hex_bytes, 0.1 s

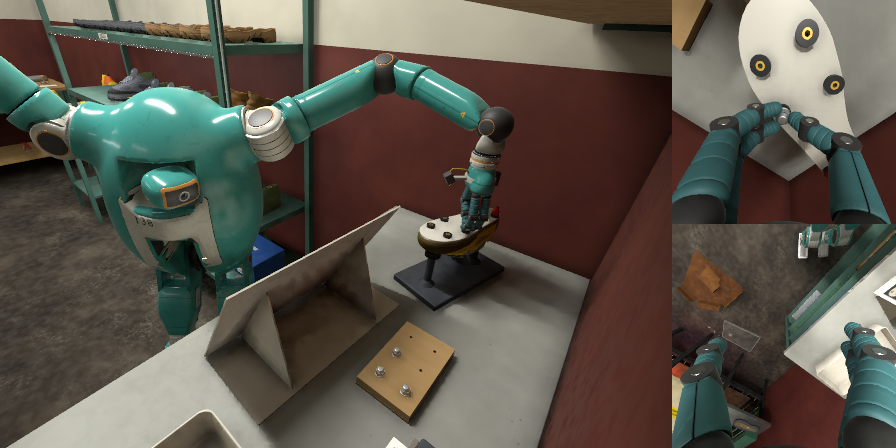R -672 132 438, 0 100 0, 100 0 7, 126, tips 0 -75 146, 12 74 147, -12 74 147. L 334 402 704, 0 100 0, 0 0 100, 6, tips 0 13 145, 12 -10 146, -12 -11 146. Base. Camera 600, 2 51 86, 100 -4 0

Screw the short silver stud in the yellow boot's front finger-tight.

8008008008008008000008008008008008008008008008007FF7FA800800800918FFF8007E17F58008137FA8008107FC800800800
